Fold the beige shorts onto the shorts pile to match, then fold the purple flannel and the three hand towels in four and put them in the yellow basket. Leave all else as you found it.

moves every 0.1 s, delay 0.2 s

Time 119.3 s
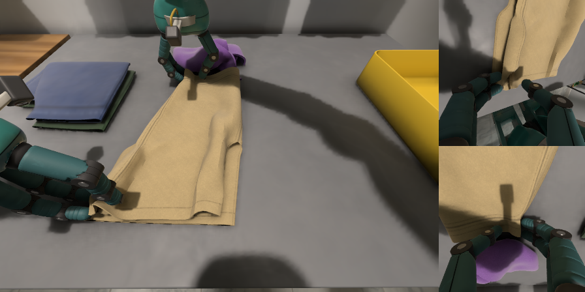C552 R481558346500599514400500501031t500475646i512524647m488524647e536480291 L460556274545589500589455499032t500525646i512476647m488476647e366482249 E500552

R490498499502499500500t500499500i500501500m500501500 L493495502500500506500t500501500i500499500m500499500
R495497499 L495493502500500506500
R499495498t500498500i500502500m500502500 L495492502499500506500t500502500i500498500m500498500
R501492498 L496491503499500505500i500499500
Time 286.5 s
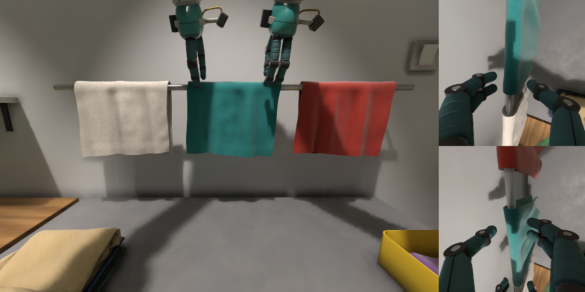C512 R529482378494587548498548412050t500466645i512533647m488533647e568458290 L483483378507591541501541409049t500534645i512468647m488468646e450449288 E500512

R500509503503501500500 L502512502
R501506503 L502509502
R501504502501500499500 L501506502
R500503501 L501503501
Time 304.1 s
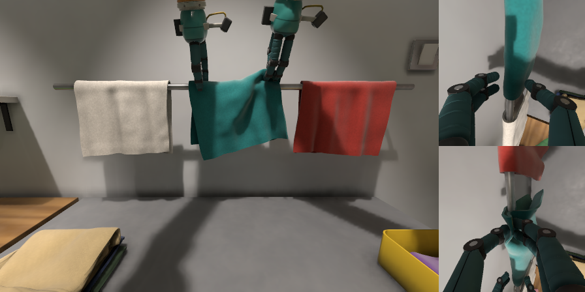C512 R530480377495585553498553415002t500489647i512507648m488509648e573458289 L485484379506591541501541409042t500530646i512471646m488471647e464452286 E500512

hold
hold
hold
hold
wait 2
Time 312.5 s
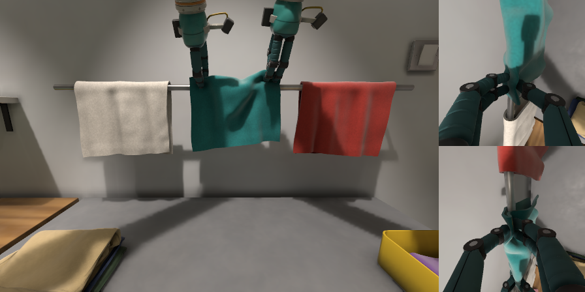C512 R530481377495585553498553415002t500489647i512507648m488509648e573459289 L485484378505581559501559419006t500512644i512489645m488489645e434447288 E500512

L500494495t500496498i500504499m500503499
L500497497i500504499
L500499499
Lt500496499
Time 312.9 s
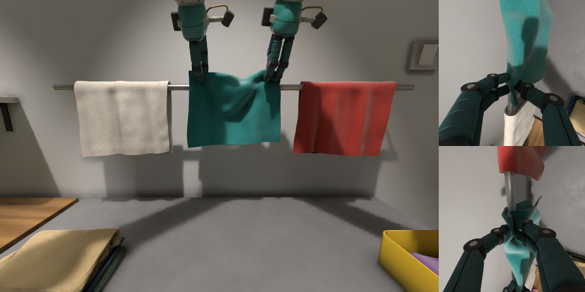C512 R530481377495585553498553415002t500489647i512507648m488509648e573459289 L485481376505581559501559419003t500510643i512490645m488491644e432445287 E500512

hold
hold
Li500504499m500504500
Lt500495498m500504499
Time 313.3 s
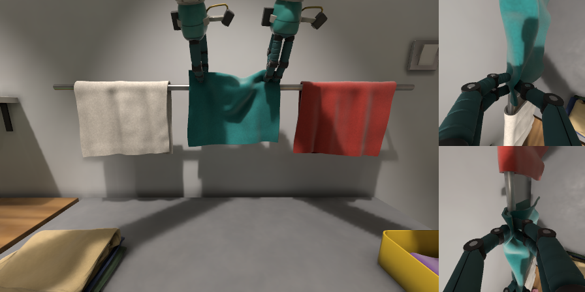C512 R530481377495585553498553415002t500489647i512507648m488509648e573459289 L485481376505581559501559419002t500510643i512490645m488491644e432445287 E500512

Li500505499
Lm500505499
hold
Li500505498
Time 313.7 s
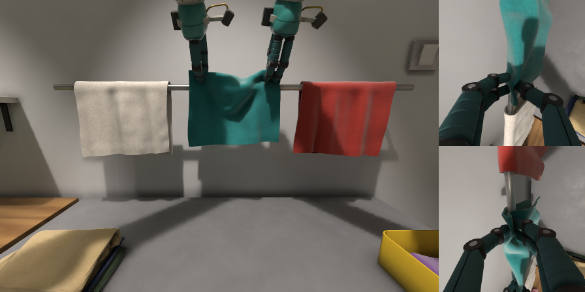C512 R530481377495585553498553415002t500489647i512507648m488509648e573459289 L485481376505581559501559419002t500510644i512490645m488491645e432445287 E500512

Lt500494498
hold
Li500505498
Lm500505498
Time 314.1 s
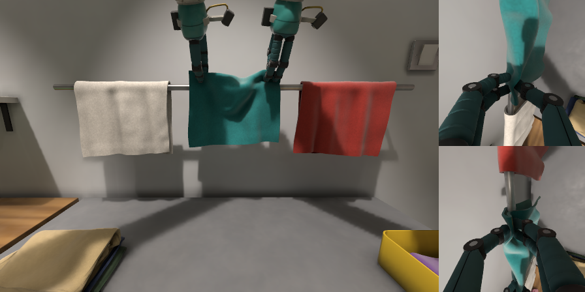C512 R530481377495585553498553415002t500489647i512507648m488509648e573459289 L485481376505581559501559419002t500510644i512491646m488492646e432445287 E500512

Lt500493497i500506498
hold
hold
hold
hold
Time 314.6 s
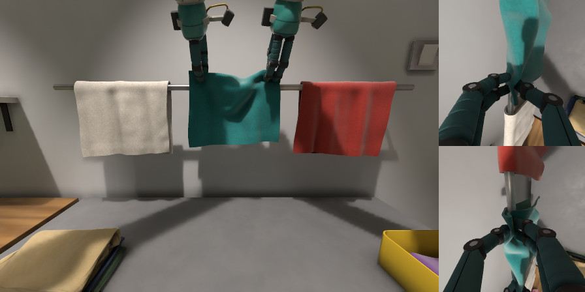C512 R530481377495585553498553415002t500489647i512507648m488509648e573459289 L485481376505581559501559419002t500510644i512491646m488492646e432445287 E500512

hold
hold
hold
hold
R501496497501500500500t500517492i500488494m500487494 L499496498t500492496i500507497m500507497
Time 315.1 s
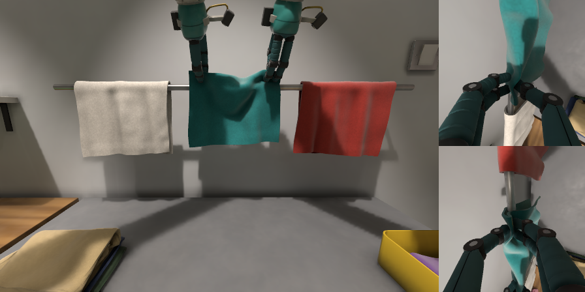C512 R530481377495585553498553415002t500489647i512507648m488509648e573459289 L485481376505581559501559419002t500510644i512491646m488492646e432445287 E500512

R501493493503500500500t500519491i500486493m500485493 L498492494t500490496i500509497m500508497
R502490489504500500500 L497488490500500499500t500489495
R502490485504500500500 L496488486m500508497
R501492480504500501500t500519491 L497492480i500509496
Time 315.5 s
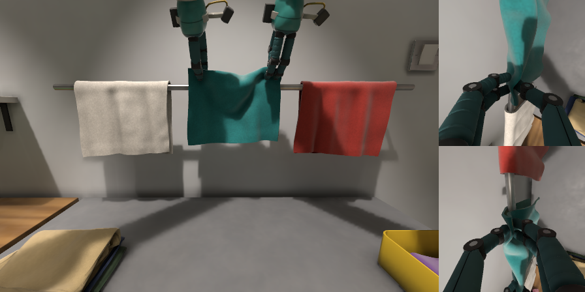C512 R530479376495584554498554416002t500489647i512507648m488509648e575458288 L485480375505581559501559419001t500510644i512491646m488492646e431444287 E500512

R500497475503500501500 L498496476501500500500m500509496e481488492
R500499473502500500500 L500498474502500500500
R500499473502500500500 L500499472
R500502474500500500500 L499502473
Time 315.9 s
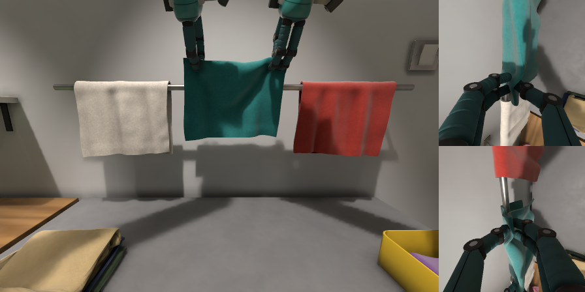C512 R530476367495580560498560420002t500489647i512507648m488509648e584459286 L484476367506580560501560420001t500510644i512492646m488492646e424439284 E500512

R500506475498500500500 L500506475498500500500
R500510476497500500500 L500511476497500500500
R501516477496500500500 L500515477497500500500
R500520479496500500500 L500519479497500500500
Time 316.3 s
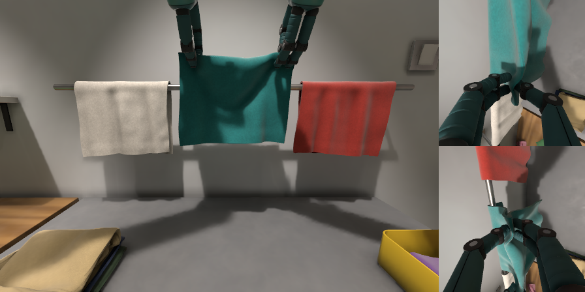C512 R530476356495579561498561421002t500489647i512507648m488509648e591460283 L483476356506579561501561421001t500510644i512492646m488492646e417437281 E500512

R500521481497500500500 L500521481496500500500
R500521483496500500500 L500521484496500500500
R500521484496500500500 L500522485496500500500
R500523485496499500500 L500523486495500500500
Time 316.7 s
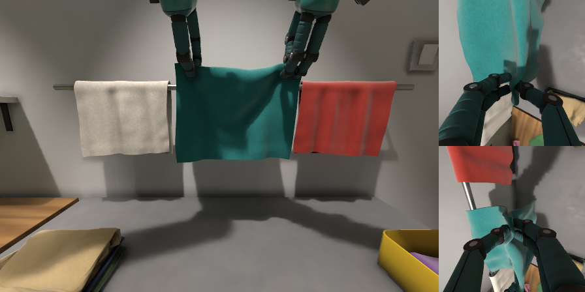C512 R530485345495582557498557418002t500489647i512507648m488509648e596464281 L484485345506582557501557418001t500510644i512492646m488492645e413438280 E500512

R499525487495499500500 L500524487495500500500
R499525489495500500500 L500526489495500500500e499506502
R499526491495500500500 L500527491496500500500
R500526496496500500500 L500526495496500500500
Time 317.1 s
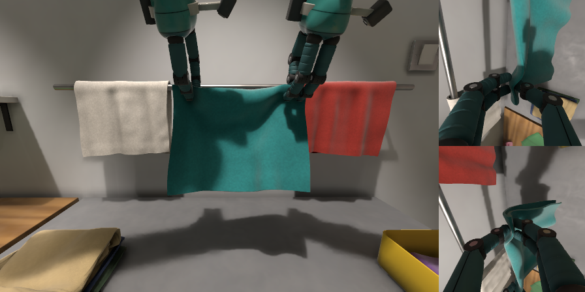C512 R530495338495586552498552414002t500489647i512507648m488509648e598468280 L483495339506586551501551414001t500510644i512492646m488492645e411441281 E500512

R500527500496500500500 L500527499496501500500
R500526502496500500500 L500525502496501500500m500508497
R500525503497499500500 L500526503496500500500
R501524504497500500500 L500524504497500500500
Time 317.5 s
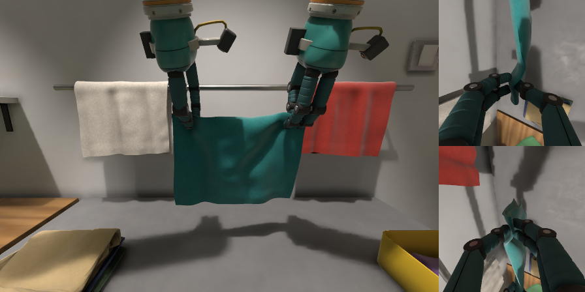C512 R530506336495588547498546411002t500489647i512507648m488509648e599474280 L483506336505588546501546411001t500510644i512492646m488492645e411446283 E500512

R501521504497500500500 L500521505498500500500
R500516504 L500516504
R500510504 L500510504499500500500
R500505502 L500505502
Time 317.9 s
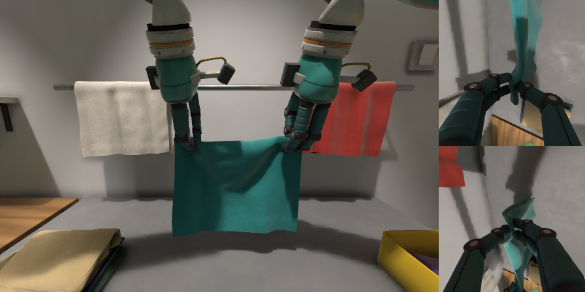C512 R530518338495591541498541409002t500489647i512507648m488509648e599479280 L483518338505591541501541409001t500510644i512492646m488492645e412451285 E500512

hold
hold
hold
hold
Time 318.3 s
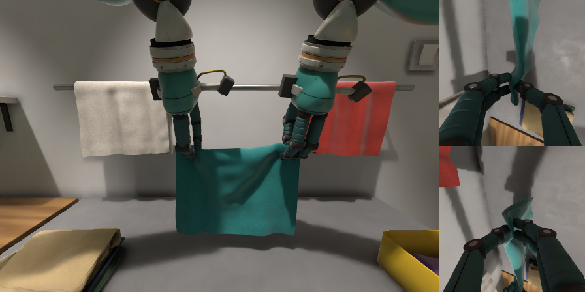C512 R530521339495591541498541409002t500489647i512507648m488509648e598481280 L483521339505591540501541409001t500510644i512492646m488492645e413453286 E500512

hold
hold
hold
E499509
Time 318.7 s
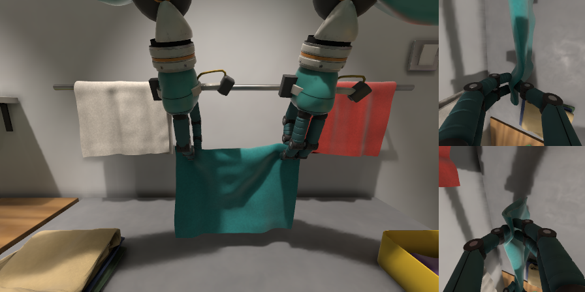C512 R530521339495591541498541409002t500489647i512507648m488509648e598481280 L484521339505591541501541409001t500510644i512492646m488492645e413453286 E500512

E496532
E492560
E489579
E489578
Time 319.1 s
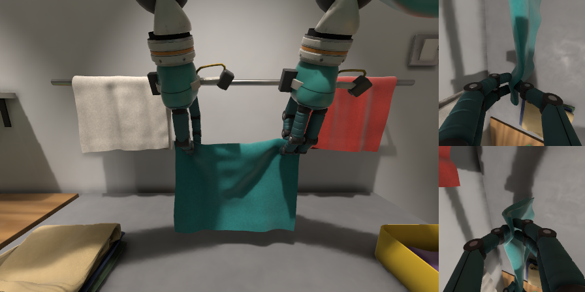C515 R530520339494591541499541409002t500489647i512507648m488509648e598480281 L483520339505591541501541409001t500510644i512492646m488492645e413452285 E500514

E493556
hold
hold
hold
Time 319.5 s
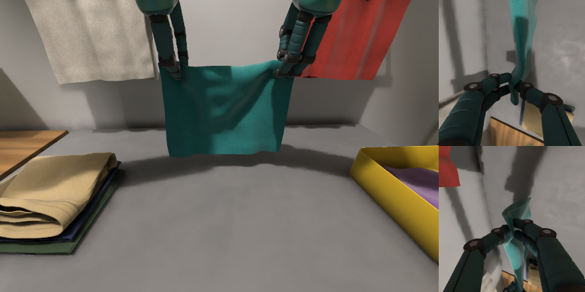C533 R525514340493591541503541409002t500489647i512507648m488509648e596474285 L478514338504591541505541409001t500510644i512492646m488492645e410446282 E497533

hold
hold
hold
hold
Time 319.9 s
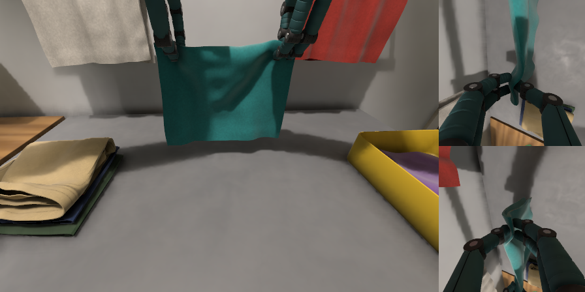C535 R525513341493591541503541409002t500489647i512507648m488509648e596473286 L478513339503591541505541409001t500510644i512492646m488492645e410445282 E497535

hold
hold
hold
hold
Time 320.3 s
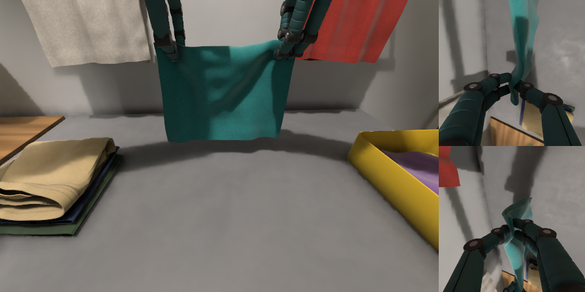C535 R525513341493591541503541409002t500489647i512507648m488509648e596473286 L478513339503591541505541409001t500510644i512492646m488492645e410445282 E497535

hold
hold
hold
hold
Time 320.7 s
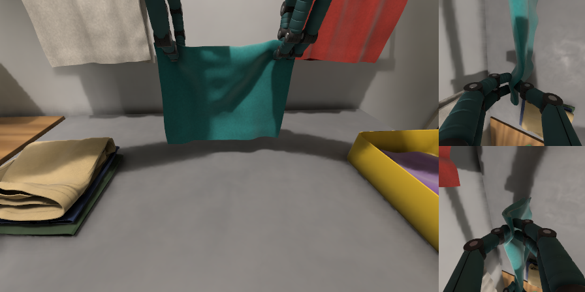C535 R525513341493591541503541409002t500489647i512507648m488509648e596473286 L478513339503591541505541409001t500510644i512492646m488492645e410445282 E497535

hold
hold
hold
hold
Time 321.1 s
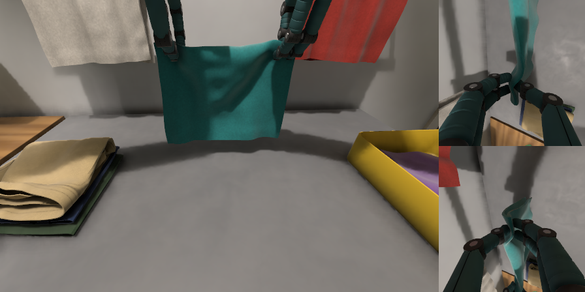C535 R525513341493591541503541409002t500489647i512507648m488509648e596473286 L478513339503591541505541409001t500510644i512492646m488492645e410445282 E497535

hold
hold
hold
R500504500 L500504500
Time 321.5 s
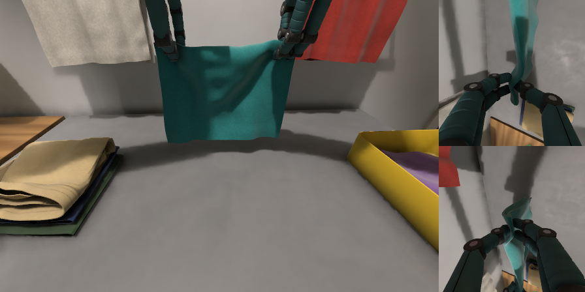C535 R525513341493591541503541409002t500489647i512507648m488509648e596473286 L478513339503591541505541409001t500510644i512492646m488492645e410445282 E497535

R500509500 L500508500
R500514498 L500513499501500500500
R500516497 L500515498
R501517495501500499500 L501516495501499500500
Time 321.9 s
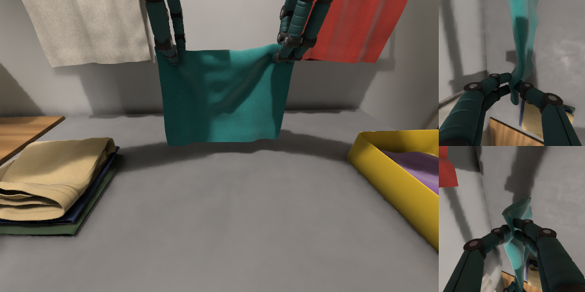C535 R525515341493591541503541409002t500489647i512507648m488509648e596474286 L478515338503591541505540409001t500510644i512492646m488492645e410446282 E497535

R501515492502500499500 L501515492502499500500
R501512485503500500500 L501512485503500500500
R501511479504500501500 L500510479504500500500e496498499
R501510477504500500500e510504494 L500510477504500501500e497498499
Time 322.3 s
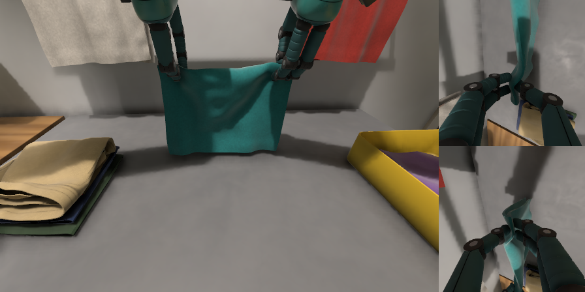C535 R525522338493590542503542410002t500489647i512507648m488509648e597478284 L478522336503590543506543410001t500510644i512492646m488492645e410449283 E497535

R501511478502500500500 L501511478503500500500
R501510481502500500500 L501511480502500500500
R501515481502500500500 L501514481502500500500
R501514482503500500500 L502514482502500500500
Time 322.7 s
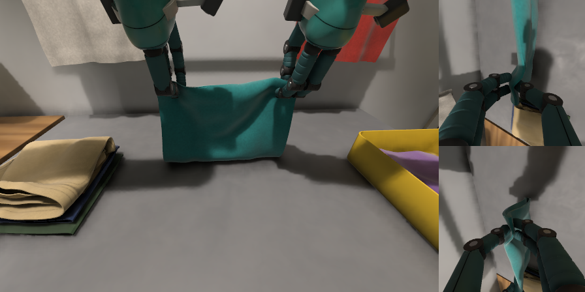C535 R525526329493588547503547412002t500489647i512507648m488509648e601480282 L479526327503588548506548412001t500510644i512492646m488492646e408449282 E497535

R501514482 L501514482502500501500
R501514482502500500500 L501515482502500500500
R501515483502500500500 L501516482502499500500
R500516483502500500500 L501516483502500500500
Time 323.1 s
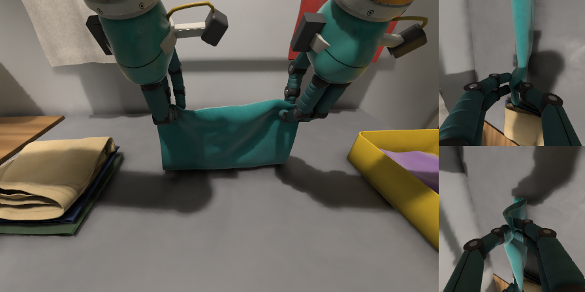C535 R526532322493586550503550414002t500489647i512507648m488509648e604484279 L479531320503586550506550414001t500510644i512492646m488492646e409453283 E497535

R500517484502500500500 L501516484502500500500
R501517484502500500500 L500517484502500500500
R501517484502500500500 L500517485502500500500
R501517484502500500500 L501517485502500500500
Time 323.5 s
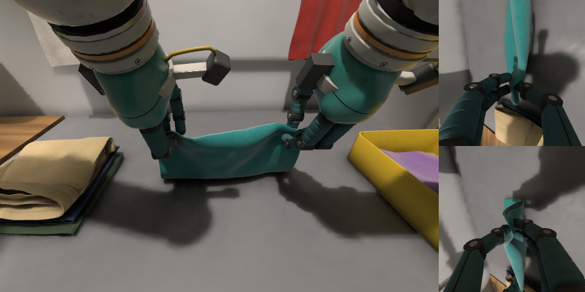C535 R526538314493585553503553415002t500489647i512507648m488509648e605489277 L479538312503585553506553415001t500510644i512492646m488492646e410459285 E497535

R501517485502500501500 L501517485502500500500
R501518485502500500500 L501518485502500501500
R501518486502500500500 L501518485503500501500
R501517486502500500500 L501518485503500500500
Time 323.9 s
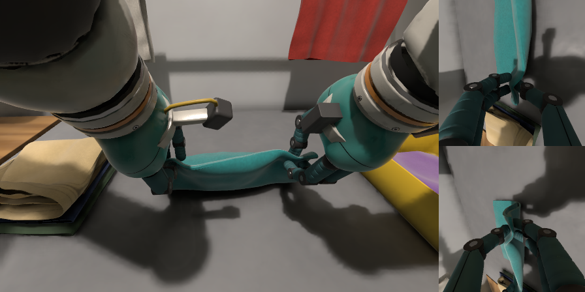C535 R527546307493583555503555417001t500489647i512507648m488509648e606495274 L480546305503583556506556417001t500510644i512492646m488492646e412466286 E497535

R501517485503500500500 L500518485502500500500
R501518485 L500517485502500500500
R501517485502500500500 L501516485e510516501
R500515486 L502515486501500500500
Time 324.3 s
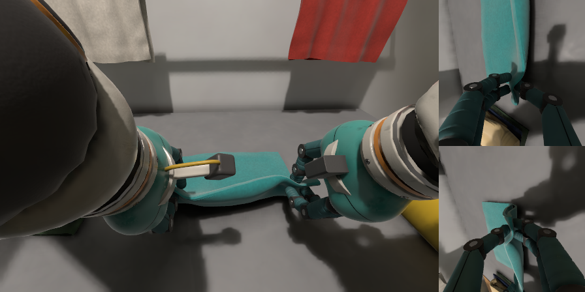C535 R527555300493581559503559419001t500489647i512507648m488509648e606502271 L480555298502580559505559420001t500510644i512492646m488492646e416475287 E497535

R500513488501500500500 L502512488501500500500
R500510491 L500509491
R501507494 L500506494501500500500
R501503497 L500504496
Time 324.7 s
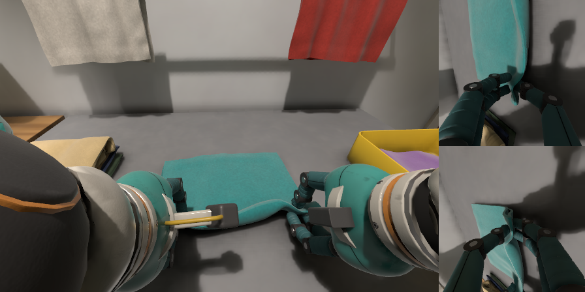C535 R527561294492579560502561421001t500489647i512507648m488509648e605508267 L481561292502579561506561421001t500510644i512492646m488492646e420482287 E497535

hold
hold
hold
Rt500517492i500488494m500487494 Lt500490496i500507497m500507497
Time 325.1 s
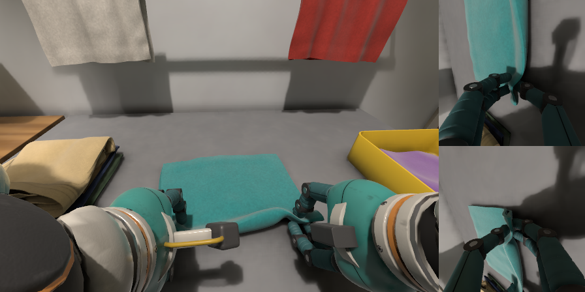C535 R527563292493579560502561421001t500489647i512507648m488509648e605509266 L481563290502579562506562421001t500510644i512492646m488492646e421484287 E497535

Rt500510495i500494496m500493496 L499500500t500495499i500503499m500503499
Rt500501498i500502498m500500498 Lt500501500i500499500m500498500
Rt500498499i500504499m500502499 Lt500503501i500497501m500497501
Rt500498499i500504499m500502499 Lt500503501
Lm500498500
R500499500t500492499i500508500m500507499 L500499500t500509501i500492500m500492500
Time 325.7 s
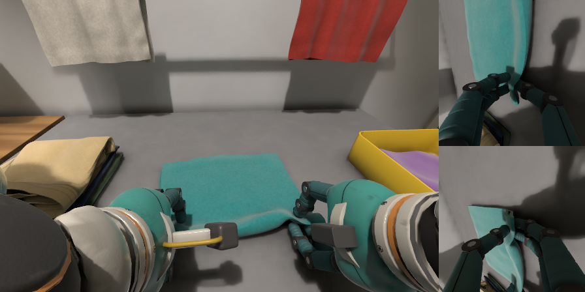C535 R527563292493579560502561421005t500488646i512510647m488511647e605509266 L480563290502579562506562421005t500511645i512490646m488490646e420484287 E497535

R500497499m500507500 L499498500t500508500
R501494495499500500500t500493500i500507500m500508500 L498496495498500500500t500507500i500493500m500492500
R503492488495500501500t500488500i500512500m500513500 L497493488494500500500t500511500i500488500m500488500
R503488488492503502500t500493500i500508500m500508500 L496488488491498498500t500506500i500493500m500493500
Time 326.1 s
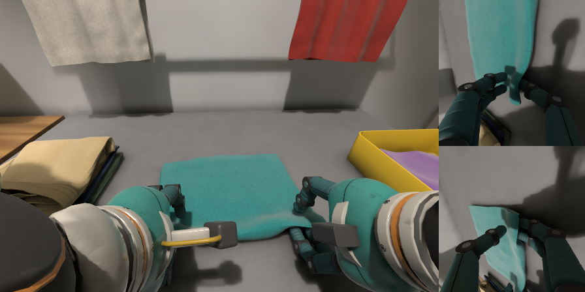C535 R527562292493579560502561420019t500481645i512517647m488516646e605509266 L480562290502579561506561421019t500519646i512483647m488483646e420484287 E497535

R500483495490507503500t500492500i500509500m500509500 L495483496490494496500t500508500i500491500m500491500
R497479500490509504500t500495500e496499504 L493479502490490495500m500495500
R497477501490510505500i500504500m500504500e495510497 L492477505490489494500t500505500i500495500m500495500
R497479500489510505500t500497500i500503500m500503500e493511498 L492479506490490494500
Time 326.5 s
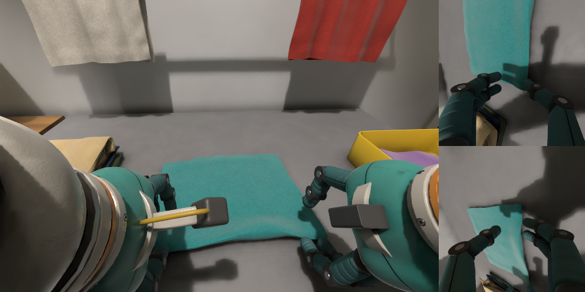C535 R528556288493586551495550414037t500472645i512527647m488527647e606506268 L478556286502586551513550414036t500527646i512474647m488474647e415479286 E497535

R496482501490511505500e491505504 L493483506491490494500i500498500m500498500
R494486502492511504500m500502500e489502507 L493487507492489495500t500502500i500498500
R493491502494511503500t500499500i500501500e488499509 L494491509493487495500t500501500m500499500
R491492501495512503500i500501500e488494513 L494492512495486496500t500501500m500499500
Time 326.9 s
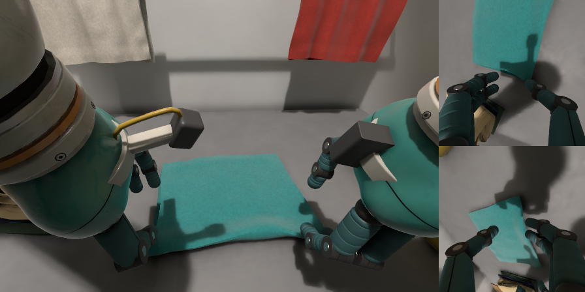C535 R526547288493592538477535409044t500469645i512530647m488530647e604509268 L475548288503592538531535412044t500531646i512470647m488470647e405470283 E497535

R491493501495512503500e488490515 L494494513495486496500m500499500
R489494502495512503500t500499500i500501500m500501500e488489516 L494494515495486496500t500501500i500499500m500499500
R487494502495512503500e487488516 L494494516495487496500m500499500
R486495502495512504500t500499500i500501500m500501500e487488515 L495494518495487496500t500501500m500499500
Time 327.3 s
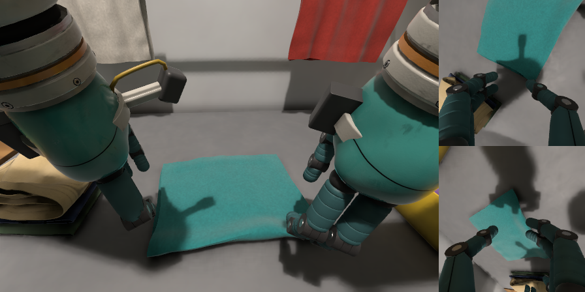C535 R522544289495595531459527413046t500468645i512531647m488531647e598507273 L472545293502595530551525418046t500532646i512469647m488469647e400467281 E497535

R485495502495512504500e487488514 L495495518494486496500
R485496501495512503500t500499500i500501500m500501500e486489513 L496496518494486496500t500501500i500499500m500499500
R485497502495512503500e486488512 L497497518495487496500
R485498502495512503500t500499500i500501500m500501500e488488511 L497498518495487496500t500501500i500499500m500499500
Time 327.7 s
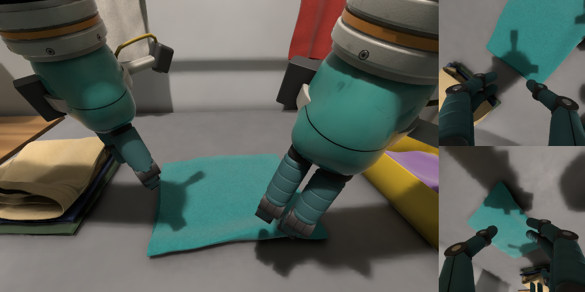C535 R517542289495597525444518419047t500467645i512532647m488532647e593502280 L470542300502597523567516427047t500533646i512468647m488469647e397465279 E497535

R485499502495512503500e489488510 L498499517495486496500m500499500
R485499502496512503500e488492508 L500499516496486497500
R486500502496513502500e486496507 L500500514496487499500
R485500501497514502500e484494508 L500500513496487500500
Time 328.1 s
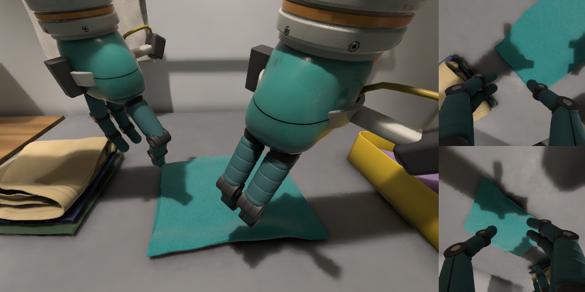C535 R509541290495598519428509432049t500467645i512532647m488532647e586497285 L469541309504599515583505444049t500534646i512468647m488468647e397466279 E497535

R484500501498515501500e483493508 L500500513497487500500
R484501501497515501500e482495507 L501501513497487500500
R484500502497515501500e483492507 L501501513497487500500
R484501501497515501500e482493507 L502502513497487500500
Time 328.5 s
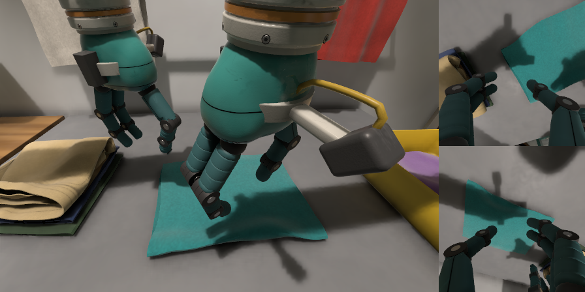C535 R503541290497599515414505449049t500466645i512532647m488532647e579494288 L469542314502599510592502462049t500534646i512468647m488467647e400467280 E497535

R483501501498515501500 L502501513497487500500
R482502501498515501500 L502502512497487500500
R482501501498515501500 L503502512498487500500
R483502501497514500500 L503503511497488500500
